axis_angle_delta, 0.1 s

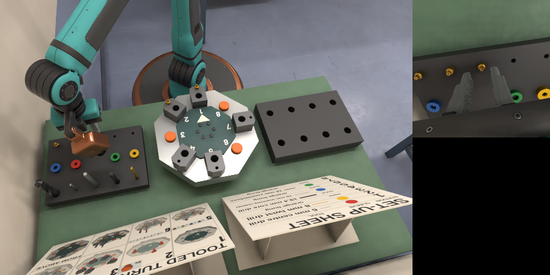R 509 -274 76, 0 0 -100, -26 97 0, 28. Camera 905 34 777, -47 4 -88, 3 100 3

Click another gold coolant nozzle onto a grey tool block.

position: 0.1 0.0 -0.5; rotation: -0.94 -0.29 -0.16 0.3
